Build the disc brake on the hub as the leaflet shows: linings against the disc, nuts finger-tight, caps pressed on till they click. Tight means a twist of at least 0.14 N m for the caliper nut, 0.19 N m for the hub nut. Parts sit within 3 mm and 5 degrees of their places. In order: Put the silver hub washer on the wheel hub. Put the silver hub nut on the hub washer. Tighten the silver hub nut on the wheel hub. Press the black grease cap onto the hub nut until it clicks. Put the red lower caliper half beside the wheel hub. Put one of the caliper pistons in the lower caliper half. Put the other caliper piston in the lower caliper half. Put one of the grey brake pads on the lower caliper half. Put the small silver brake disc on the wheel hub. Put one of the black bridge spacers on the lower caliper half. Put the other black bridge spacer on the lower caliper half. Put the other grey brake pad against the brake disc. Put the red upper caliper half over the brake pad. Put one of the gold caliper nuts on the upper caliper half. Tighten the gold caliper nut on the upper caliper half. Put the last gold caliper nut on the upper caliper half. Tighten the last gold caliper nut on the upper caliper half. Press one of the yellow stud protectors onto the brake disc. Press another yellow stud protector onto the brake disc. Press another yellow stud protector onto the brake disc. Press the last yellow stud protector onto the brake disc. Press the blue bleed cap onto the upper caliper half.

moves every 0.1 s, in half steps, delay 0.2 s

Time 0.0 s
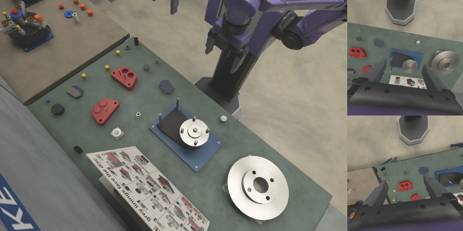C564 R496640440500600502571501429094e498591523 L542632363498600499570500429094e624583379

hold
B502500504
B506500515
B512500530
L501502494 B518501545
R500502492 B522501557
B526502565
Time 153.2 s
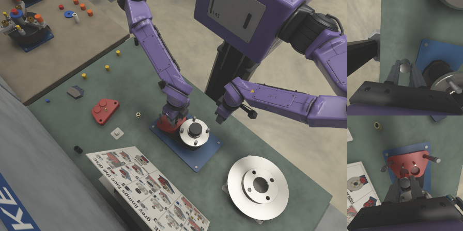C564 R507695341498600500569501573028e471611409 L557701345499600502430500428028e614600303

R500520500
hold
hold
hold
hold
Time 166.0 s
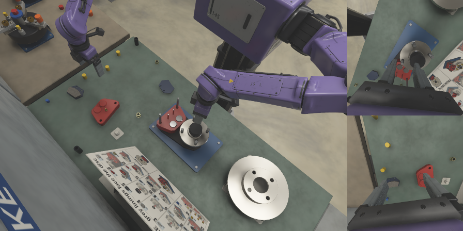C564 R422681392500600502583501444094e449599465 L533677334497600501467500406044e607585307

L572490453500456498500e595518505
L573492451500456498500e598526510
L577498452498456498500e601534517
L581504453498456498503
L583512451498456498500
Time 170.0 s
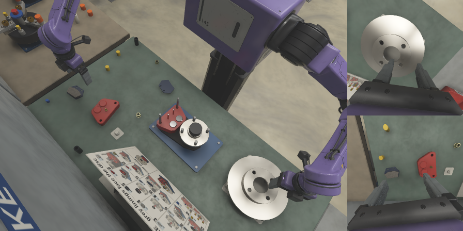C564 R412680383499600501583501444094e439599455 L603692274499600498590500457058e657642336

hold
hold
hold
hold
L500500498
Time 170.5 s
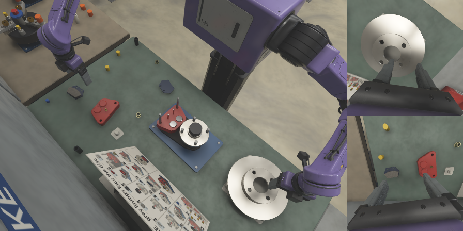C564 R411681382500600502583501444094e438599455 L602692273499600498590500457058e657642336

hold
hold
R495504503
R490510506
R478528507
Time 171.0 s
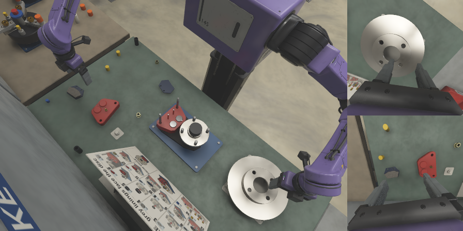C564 R411681382500600502583501444094e438599455 L602692273499600498590500457058e657642336

R465544510
R452562512
R444570512500502500500
R440576513
R439578515
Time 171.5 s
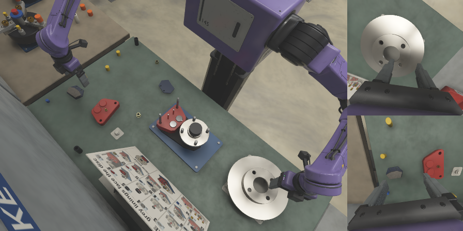C564 R404690384500600502583501444094e438604451 L602692273499600498590500457058e657642336

R443578514e501554469 Le500500500
R450576513e503556470
R463570510500502502500
R476564507
R487554503
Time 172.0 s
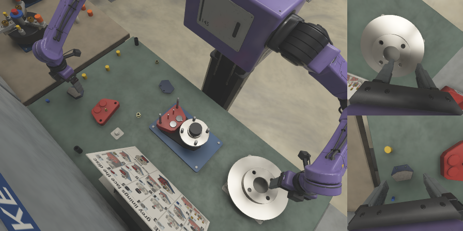C564 R393706386501600502582501443094e438615444 L602692273499600498590500457058e657642336

R494544501
R498532500
R500522500
R500512500
hold
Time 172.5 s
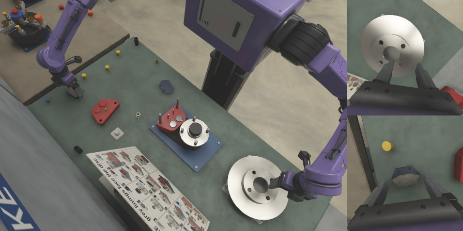C564 R391715387500600502582501443094e439620440 L602692273499600498590500457058e657642336

hold
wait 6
R502504500
R502508500
R504514501
R502518500
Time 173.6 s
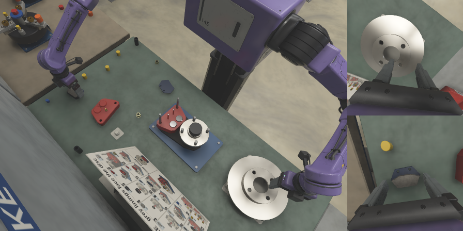C564 R391716387500600502582501443094e439621440 L602692273499600498590500457058e657642336

R502520500
R502520500
R502516500
hold
R500506502
